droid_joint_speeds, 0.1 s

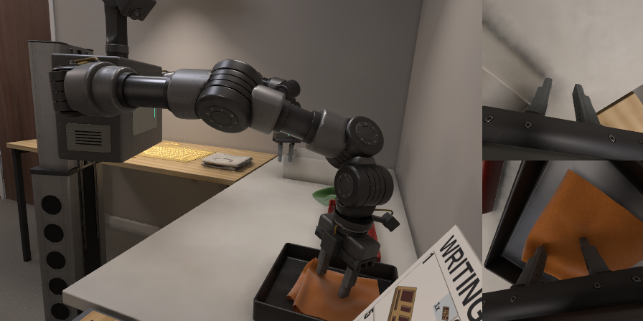R joints 95 24 -135 41 -65 45 81, 642 -402 807, -10 16 -98, 51 -84 -19, 53. L joints 106 35 -120 76 -74 18 55, 603 370 881, -1 0 -100, -96 -27 1, 34. Torso joints 654. Base. Camera 475 -973 1161, -4 98 -22, 100 5 5

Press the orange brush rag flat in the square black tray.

[0.05, 0.09, 0.18, 0.22, -0.05, -0.23, 0.07, 0.48, 0.01, 0.01, 0.00, 0.02, 0.00, -0.01, 0.01, 0.69, 0.000, 0.000, 0.000, 0.00]
